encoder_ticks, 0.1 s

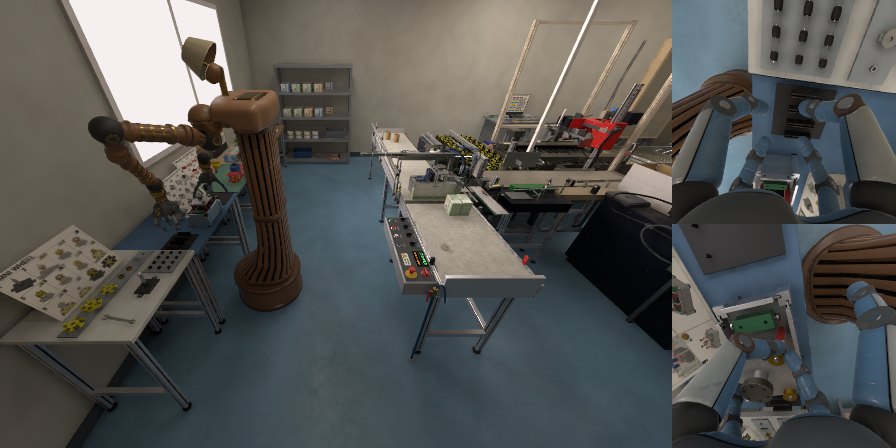R joints 33 79 -127 141 48 -76 -6, 342 -63 176, 7 5 -100, -55 84 0, 2, tips 0 -11 174, 116 0 177, 2 11 173, -117 -1 176. L joints 61 113 -147 137 59 -36 -48, 387 387 196, 0 0 -100, 61 79 0, 66, tips 0 42 179, 43 0 179, 0 -43 179, -43 0 179. Torso joints 527. Base. Camera -602 1650 1101, -1 -82 -58, -100 1 0
2421,2948,602,3650,2598,1182,1982,2,0,-11,174,116,0,177,2,11,173,-117,-1,176,2741,3331,379,3605,2723,1639,1502,66,0,42,179,43,0,179,0,-43,179,-43,0,179,527,0,0,2048

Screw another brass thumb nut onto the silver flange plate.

2418,2950,606,3646,2598,1184,1977,10,0,-14,174,116,0,177,-2,17,175,-118,-1,176,2741,3331,379,3605,2723,1639,1501,65,0,42,179,43,0,179,0,-43,179,-43,0,179,527,0,0,2048
